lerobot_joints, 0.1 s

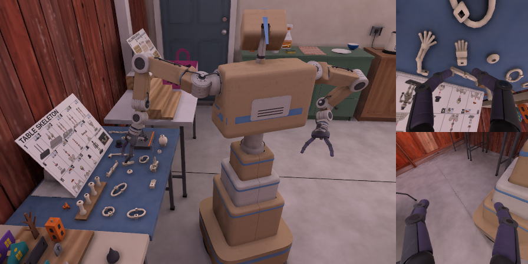R joints -37 80 -30 118 -63 14 71, -113 -324 54, -65 56 -51, 74 62 -26, 126, tips 0 -74 146, 0 74 147. L joints 120 47 147 110 -11 -18 146, 136 666 49, -13 45 -88, -96 -28 0, 38, tips 0 28 146, 0 -27 146. Torso joints 438. Base. Camera -1024 586 881, 82 -23 -53, -27 -96 -1
{"right_j1.pos": -36.5, "right_j2.pos": 80.4, "right_j3.pos": -29.8, "right_j4.pos": 117.8, "right_j5.pos": -62.8, "right_j6.pos": 14.0, "right_j7.pos": 71.0, "right_grip.pos": 100, "right_thumb_x.pos": 0.0, "right_thumb_y.pos": -74.4, "right_thumb_z.pos": 146.1, "right_index_x.pos": 0.0, "right_index_y.pos": 73.7, "right_index_z.pos": 146.7, "left_j1.pos": 119.9, "left_j2.pos": 46.6, "left_j3.pos": 146.8, "left_j4.pos": 110.5, "left_j5.pos": -10.9, "left_j6.pos": -18.3, "left_j7.pos": 145.9, "left_grip.pos": 30, "left_thumb_x.pos": 0.0, "left_thumb_y.pos": 27.6, "left_thumb_z.pos": 146.2, "left_index_x.pos": 0.0, "left_index_y.pos": -27.2, "left_index_z.pos": 146.2, "t1.pos": 438.0, "forward.pos": 0.0, "left.pos": 0.0, "turn_left.pos": 0.0}

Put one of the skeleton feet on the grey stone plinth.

{"right_j1.pos": -36.8, "right_j2.pos": 80.8, "right_j3.pos": -29.7, "right_j4.pos": 118.2, "right_j5.pos": -62.4, "right_j6.pos": 14.1, "right_j7.pos": 71.2, "right_grip.pos": 100, "right_thumb_x.pos": 0.0, "right_thumb_y.pos": -74.4, "right_thumb_z.pos": 146.1, "right_index_x.pos": 0.0, "right_index_y.pos": 73.6, "right_index_z.pos": 146.8, "left_j1.pos": 118.7, "left_j2.pos": 45.7, "left_j3.pos": 146.4, "left_j4.pos": 110.2, "left_j5.pos": -9.5, "left_j6.pos": -18.1, "left_j7.pos": 146.5, "left_grip.pos": 30, "left_thumb_x.pos": 0.0, "left_thumb_y.pos": 27.5, "left_thumb_z.pos": 146.1, "left_index_x.pos": 0.0, "left_index_y.pos": -27.4, "left_index_z.pos": 146.3, "t1.pos": 436.5, "forward.pos": 0.0, "left.pos": 0.0, "turn_left.pos": 0.0}
